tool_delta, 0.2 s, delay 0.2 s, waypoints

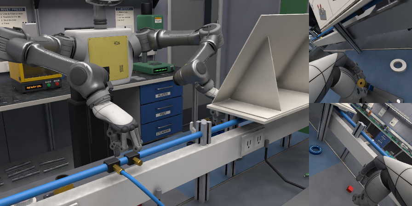R -87 360 769, 0 100 0, 84 0 -54, 32, tips 15 26 134, 26 75 136, 7 75 136, -11 43 71. L 256 414 1142, 0 100 0, -100 0 2, 17, tips 16 -34 134, 25 -69 135, 6 -67 135, -11 -44 68. Camera 501, 0 27 96, 100 2 0

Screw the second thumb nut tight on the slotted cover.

R500500499500499500501t500500500m499501500r500500500 L500499500500500608485t501487496i499507498m500506498r500499495
